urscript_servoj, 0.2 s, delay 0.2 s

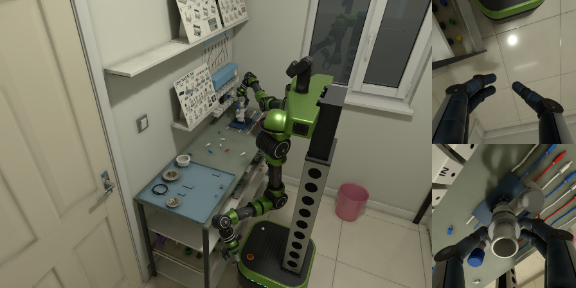R joints 48 60 47 41 -108 95, 586 -674 946, -1 -1 -100, -64 -77 1, 53, tips 0 -35 145, 12 34 146, -12 35 146. L joints 58 -17 114 -40 -103 -86, 160 477 676, 0 0 -100, -94 35 0, 26, tips 0 22 146, 12 -21 146, -12 -21 146. Torso joints 518. Base. Camera -166 1298 1980, 37 -74 -56, -89 -45 0
servoj([0.8295, 1.0494, 0.8255, 0.7206, -1.8843, 1.6647]) # right
rq_move(148) # right
set_thumb([0.000, -0.035, 0.145]) # right
set_index([0.012, 0.034, 0.146]) # right
set_middle([-0.012, 0.035, 0.146]) # right
servoj([1.0112, -0.2882, 1.9950, -0.7062, -1.8045, -1.5021]) # left
rq_move(202) # left
set_thumb([0.000, 0.022, 0.146]) # left
set_index([0.012, -0.021, 0.146]) # left
set_middle([-0.012, -0.021, 0.146]) # left
set_torso([0.518])
set_base([0.000, 0.000, 0.0000])

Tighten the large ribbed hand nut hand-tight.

servoj([0.8249, 1.1326, 0.6573, 0.7106, -1.9847, 1.4078]) # right
set_thumb([0.000, -0.036, 0.145]) # right
set_base([0.000, 0.000, -0.0004])
